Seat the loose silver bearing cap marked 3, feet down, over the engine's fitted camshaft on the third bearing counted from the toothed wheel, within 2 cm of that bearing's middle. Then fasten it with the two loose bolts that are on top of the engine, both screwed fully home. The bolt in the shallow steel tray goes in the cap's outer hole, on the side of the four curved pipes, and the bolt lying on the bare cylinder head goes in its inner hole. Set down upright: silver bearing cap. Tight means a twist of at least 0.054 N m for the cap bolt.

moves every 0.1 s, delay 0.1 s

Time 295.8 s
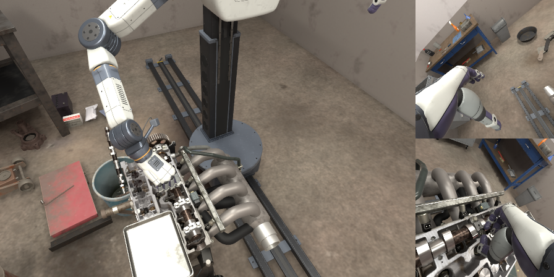C547 R468682368500600500590500457004t517533606i518561608m506543572r490542562l479540557e421597444 L594553376500600500457500590096t515512623i521394624m504394625r487393622l472396602e625554450

hold
R501500501r500499501l500499501
Rr500499501
Rt500505500i500495500m500500501r500498503l500499501
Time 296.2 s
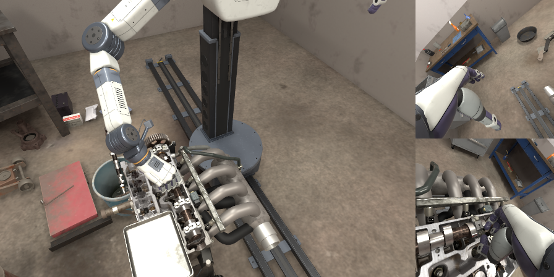C547 R468682368500600500593500462004t517533606i518561608m506543573r490541564l478539559e422598443 L594553376500600500457500590096t515512623i521394624m504394625r487393622l472396602e625554450

Rr500499502
hold
R500500501500501500500t501498500i501494500
R500501501500505500500
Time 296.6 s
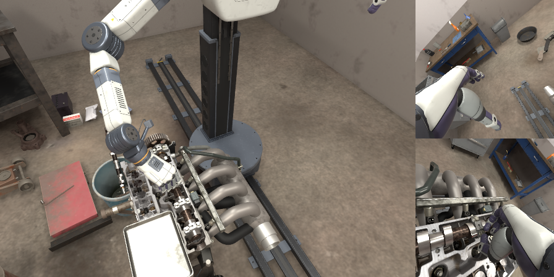C547 R468682368501600500592500462000t517535607i518557609m506543574r490540566l478539559e422598443 L594553376500600500457500590096t515512623i521394624m504394625r487393622l472396602e625554450

R500501501500515501500i501494499
R499501501500525501500t500502499i500498498
R498501501500529501500t500505498i500498497m500500498r500500498l501501499
R498501502499530500500m500500497r500500497l501501498e490488506
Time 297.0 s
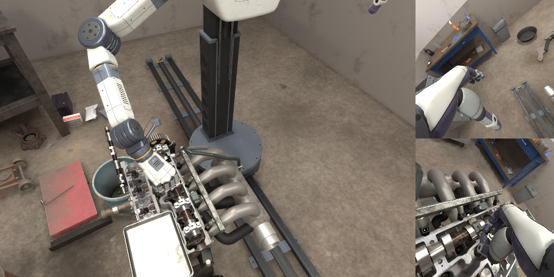C547 R468682368500600501577501436000t517534606i519555608m506543574r490540565l478539559e418594445 L594553376500600500457500590096t515512623i521394624m504394625r487393622l472396602e625554450

R500501502499528500500t501505498i501496498m500500497l501500497e495504515
R501501501500527499500t501504499i501495498m500500497r500500497l500500498e502524526
R501501501500527499500t501505499i501494498m500500497l500500498
R501501502500532500500t502506498i501494497m500500497r500500497l500501498
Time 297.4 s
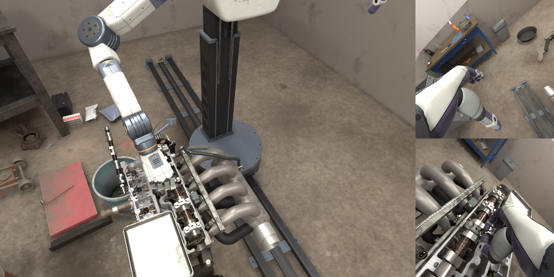C547 R468682368501600501547500412000t516535606i519555608m506543569r491540562l479539556e418600454 L594553376500600500457500590096t515512623i521394624m504394625r487393622l472396602e625554450

R501501502500540501500e534557542
R500501501499547501500t502507497i501493496m500500497r500501498l500501498
R500501501499552501500
R501501501499547501500t502508496i502492495m500500497r499501498l500501498
